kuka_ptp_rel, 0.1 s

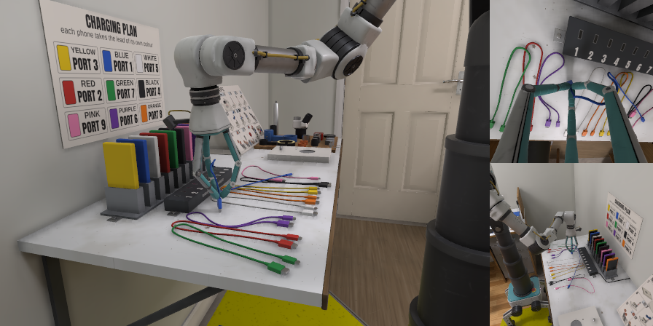R joints 34 19 -65 93 36 -99 168, 477 -62 44, -4 -13 -99, -28 -95 14, 3, tips 0 -9 197, 6 4 199, -6 4 200. Torso joints 520. Base. Camera 214 562 286, 30 -92 -25, -95 -30 -2

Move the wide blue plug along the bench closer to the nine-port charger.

GRIP(0.3)
SET_thumb({thumb_x 0.0, thumb_y -0.5, thumb_z 2.3})
SET_index({index_x -1.0, index_y -0.9, index_z 0.0})
